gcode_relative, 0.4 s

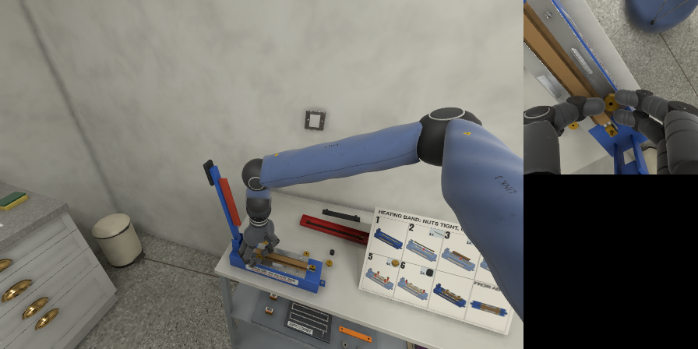R 651 103 86, 0 0 -100, -66 75 -1, 11, tips 0 -19 159, 15 14 160, -15 15 161. Camera 146 11 770, 83 14 -54, 16 -99 0

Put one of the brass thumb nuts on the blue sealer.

G91 G1 X-0.5 Y-0.3 Z-0.3 A0.0 B0.0 C-42.8 S0.0
M100 (thumb) 0.0 0.4 1.0
M100 (middle) 0.0 -0.1 -1.6
